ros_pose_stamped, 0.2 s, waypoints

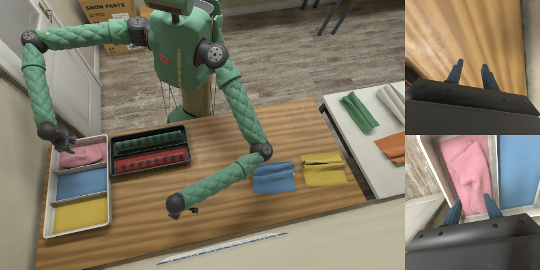R 792 -335 146, -1 0 -100, 80 60 -1, 51. L 825 381 125, 0 0 -100, 100 -2 0, 42. Base. Camera 887 530 1272, -39 -18 -90, -42 91 1
right_pose: {position: {x: 0.7923, y: -0.3348, z: 0.1461}, orientation: {x: -0.447, y: -0.895, z: 0.002, w: 0.003}}
right_gripper: {position: 0.0510}
left_pose: {position: {x: 0.8255, y: 0.3809, z: 0.1246}, orientation: {x: -0.713, y: -0.701, z: 0.000, w: 0.001}}
left_gripper: {position: 0.0419}
base: {forward: 0.0000, left: 0.0000, turn_left: 0.000}

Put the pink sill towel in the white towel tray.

right_pose: {position: {x: 0.7962, y: -0.3373, z: 0.1445}, orientation: {x: -0.447, y: -0.894, z: 0.002, w: 0.003}}
right_gripper: {position: 0.0410}
left_pose: {position: {x: 0.8222, y: 0.3617, z: 0.1264}, orientation: {x: -0.747, y: -0.665, z: 0.001, w: 0.001}}
base: {forward: -0.0002, left: -0.0001, turn_left: 0.001}
